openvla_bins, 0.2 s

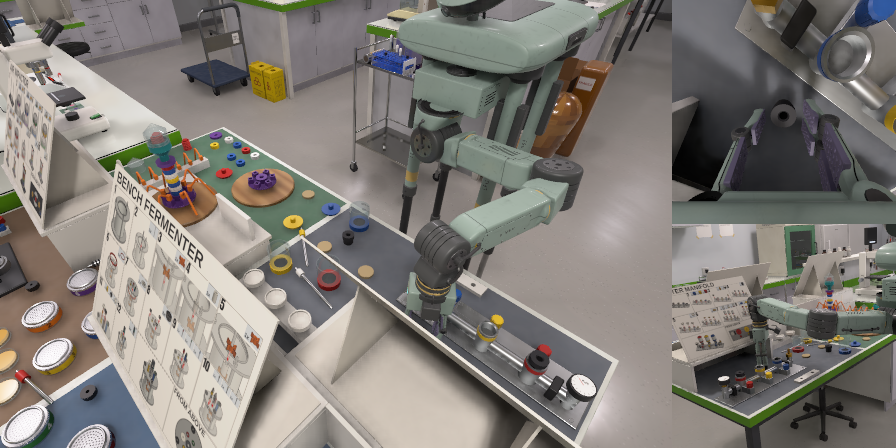R 181 221 777, 2 75 66, 98 10 -15, 48. Base. Camera 729, -2 -75 -66

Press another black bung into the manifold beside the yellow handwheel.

128 131 130 128 128 128 101 128 128 128
